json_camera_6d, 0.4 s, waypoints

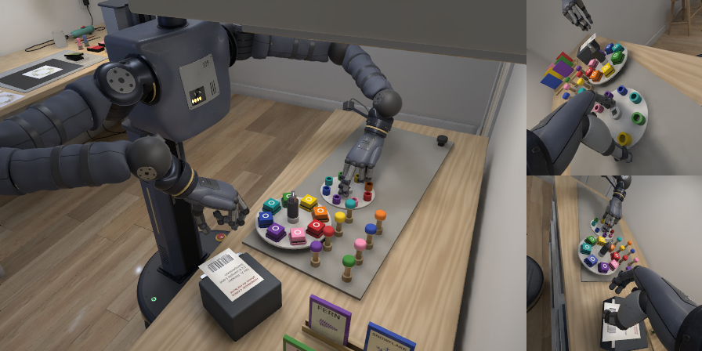R -87 100 812, 4 82 57, 94 -22 25, 40, tips 15 19 124, 24 74 125, 6 74 125, -10 40 66, -21 39 60. L 246 17 1086, 3 83 56, 65 -44 62, 94, tips 15 8 124, 23 -101 126, 6 -101 126, -10 -41 64, -21 -39 59. Base. Camera 1479, -4 -82 -58
{"right": {"position": [-0.087, 0.100, 0.812], "rotation": [-0.330, -0.532, 0.780, 0.943, -0.221, 0.248], "gripper": 0.040, "thumb": [0.015, 0.019, 0.124], "index": [0.024, 0.074, 0.125], "middle": [0.006, 0.074, 0.125], "ring": [-0.010, 0.040, 0.066], "little": [-0.021, 0.039, 0.060]}, "left": {"position": [0.246, 0.017, 1.086], "rotation": [-0.763, -0.345, 0.547, 0.646, -0.442, 0.622], "gripper": 0.094, "thumb": [0.015, 0.008, 0.124], "index": [0.023, -0.101, 0.126], "middle": [0.006, -0.101, 0.126], "ring": [-0.010, -0.041, 0.064], "little": [-0.021, -0.039, 0.059]}, "base": [0.000, 0.000, 0.000]}

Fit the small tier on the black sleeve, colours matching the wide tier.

{"right": {"position": [-0.087, 0.100, 0.812], "rotation": [-0.330, -0.532, 0.780, 0.943, -0.221, 0.248], "gripper": 0.040, "thumb": [0.015, 0.019, 0.124], "index": [0.024, 0.074, 0.125], "middle": [0.006, 0.074, 0.125], "ring": [-0.010, 0.040, 0.066], "little": [-0.021, 0.039, 0.060]}, "left": {"position": [0.246, 0.000, 1.074], "rotation": [-0.763, -0.344, 0.547, 0.646, -0.442, 0.622], "gripper": 0.094, "thumb": [0.015, 0.008, 0.124], "index": [0.023, -0.101, 0.126], "middle": [0.007, -0.101, 0.126], "ring": [-0.010, -0.040, 0.066], "little": [-0.021, -0.039, 0.059]}, "base": [0.000, 0.000, 0.000]}
